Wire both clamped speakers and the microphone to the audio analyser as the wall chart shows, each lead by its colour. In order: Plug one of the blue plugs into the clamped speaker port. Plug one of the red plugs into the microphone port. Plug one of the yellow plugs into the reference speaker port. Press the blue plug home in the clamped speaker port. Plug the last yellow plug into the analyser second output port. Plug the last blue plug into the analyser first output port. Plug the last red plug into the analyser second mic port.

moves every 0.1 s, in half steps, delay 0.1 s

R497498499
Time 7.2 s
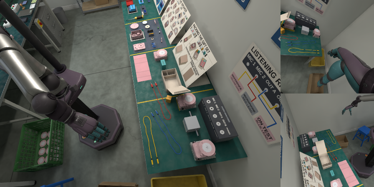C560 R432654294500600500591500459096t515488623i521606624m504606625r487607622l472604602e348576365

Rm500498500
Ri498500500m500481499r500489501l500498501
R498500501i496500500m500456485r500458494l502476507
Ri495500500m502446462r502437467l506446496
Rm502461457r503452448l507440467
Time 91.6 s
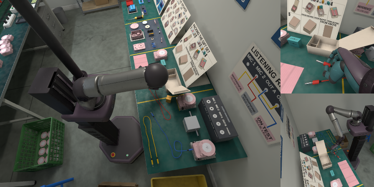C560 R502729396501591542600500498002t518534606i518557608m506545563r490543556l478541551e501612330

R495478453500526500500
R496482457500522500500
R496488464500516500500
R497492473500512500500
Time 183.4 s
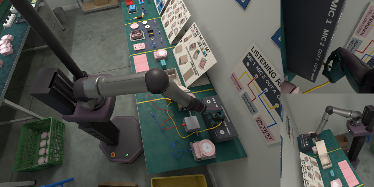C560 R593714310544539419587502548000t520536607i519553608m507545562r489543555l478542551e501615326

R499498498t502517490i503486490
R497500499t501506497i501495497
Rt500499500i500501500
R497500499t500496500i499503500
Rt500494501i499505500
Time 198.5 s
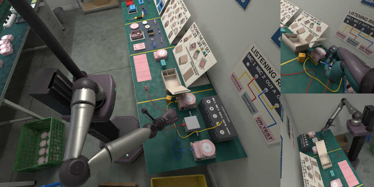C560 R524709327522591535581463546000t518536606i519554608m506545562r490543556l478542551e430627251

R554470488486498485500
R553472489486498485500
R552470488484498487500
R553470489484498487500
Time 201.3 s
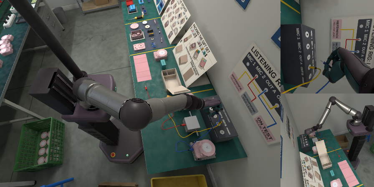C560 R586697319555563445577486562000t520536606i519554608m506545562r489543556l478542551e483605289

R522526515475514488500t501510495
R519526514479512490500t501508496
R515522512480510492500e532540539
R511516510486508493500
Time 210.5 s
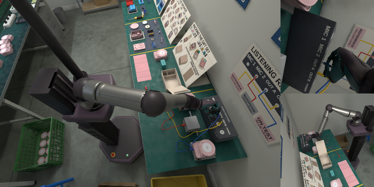C560 R592713322559539429576504565000t518537606i519554608m506545562r489543556l478542551e497620305

R495502503t502519488i505480483
R494504506
hold
R493506504t503519488
R494508502
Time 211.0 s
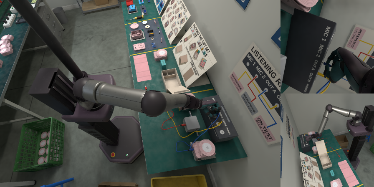C560 R592713322559538429576503565000t517537606i519554608m506545562r489543556l478542551e497620305

R492510503
R492512503
R493512504
R494514502
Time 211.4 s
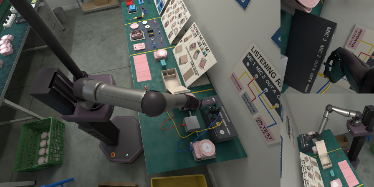C560 R592714322560538429576503565000t517537606i519554608m506545562r489543556l478542551e497621305

R494514502
R492514503
Re501512494
R491512501
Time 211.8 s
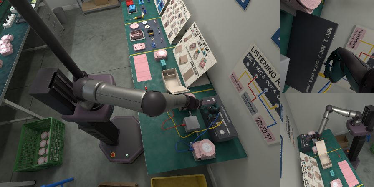C560 R591715322559538429576503565000t516537606i519554608m506545562r489543556l478542551e497621305

hold
R492508498
R493508497
hold
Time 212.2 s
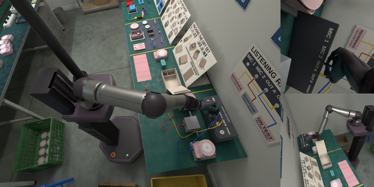C560 R591715322560538429576503565000t516537606i519554608m506545562r489543556l478542551e497622304

R496510498
hold
R498510501
hold
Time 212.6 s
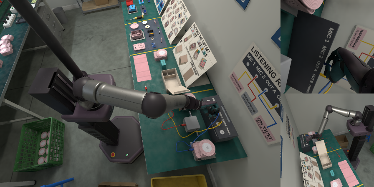C560 R592715322560538429576503565000t516537606i519554608m506545562r489543556l478542551e497623304

R498508504
Rt506519488
R496508505
R493508504
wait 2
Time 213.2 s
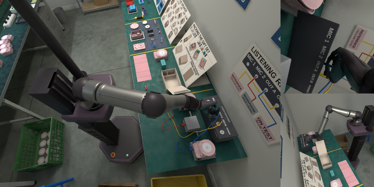C560 R592715322559538429576503565000t516537606i519554608m506545562r489543556l478542551e498623305

R494508502
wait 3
R492508503
R491510501
R493510500
R493512500
R496512501
hold
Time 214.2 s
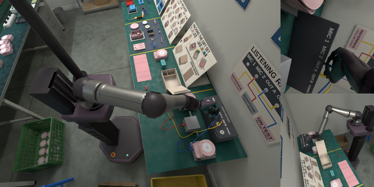C560 R592715322560538429576503565000t516537606i519554608m506545562r489543556l478542551e498623304

R497512502
hold
R495512503
R493512504
R492512503
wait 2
Rt507519488i505481484
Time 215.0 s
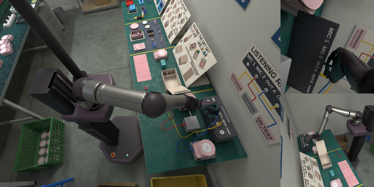C560 R592715322559538429576503565000t516537606i519554608m506545562r489543556l478542551e498623305

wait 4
R494508502
R496506501
R496502501
R496498501
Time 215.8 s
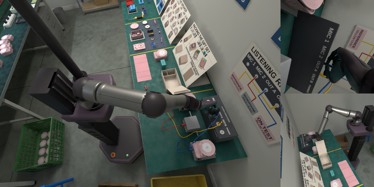C560 R592715322559539429576503565000t517537606i519554608m506545562r489543556l478542551e498622305

R496496501
R496494501
hold
hold
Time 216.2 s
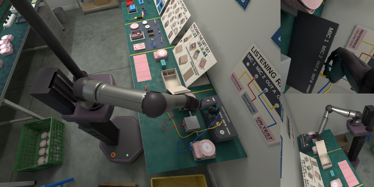C560 R592715322559539429575504566000t518537606i519554608m506545562r489543556l478542551e497622305

hold
hold
R497496502
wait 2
Rt503511495i502489493
Rt499500500i500499500
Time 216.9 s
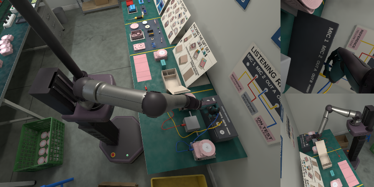C560 R592715322559539429576504565000t518537607i519554608m506545562r489543556l478542551e497621305

R498498501t500498500i500502500
Rt500495501i499504499
R500498500t500491501i498511499m500499503r500499502l500500501
Rt499491501i498509500m500499506r501497503l500500503
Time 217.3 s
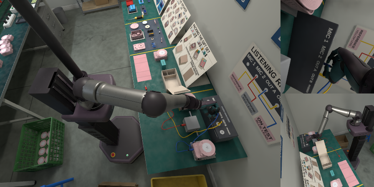C560 R591715322559539430575504566003t518533607i519557608m506545562r489543556l478542551e497621305

Rt499498499i499505500r500498506l500499504
Rm500500506r500499504l501498505
Rt500502499m500500506l501499503
Rr500500502
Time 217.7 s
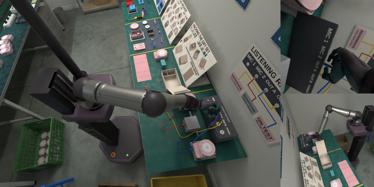C560 R591715322559539430575504566010t517529607i517565608m506544570r490540562l478540556e497621305

Rr500500502l500500502
Rm500500501r500500502
Rm500500501r500500502
Rr500500502l501500501
Rr500500502
Rl501499501
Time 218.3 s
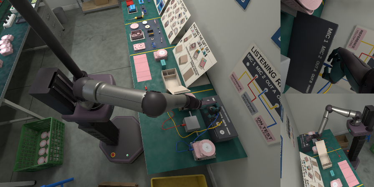C560 R592715322559539430575504566010t517529607i517565608m506544574r490540566l479540559e497621305

R496496501500498500500
R492492505500496500500
R484486513500494500500
R477480520500490500500
R474470519504488502500e484472479
